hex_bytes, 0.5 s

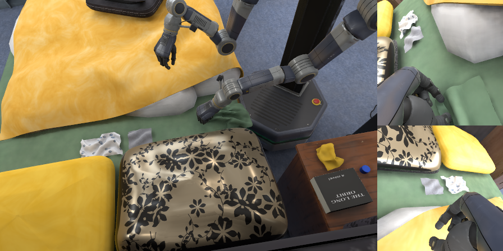R -172 792 767, 0 100 0, -60 0 -80, 5, tips 15 32 125, 16 61 125, 6 44 74, -10 40 66, -22 39 60. L -33 997 603, 0 100 0, 99 0 14, 9, tips 15 -29 124, 15 -64 125, 7 -43 74, -10 -40 66, -22 -39 59. Camera 1013, -10 86 49, 99 12 0

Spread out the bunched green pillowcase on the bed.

800800800800800800F038008008008008008008008008008008008008008008007DF676806800800800E65800800800800800800800800800800800800800800800
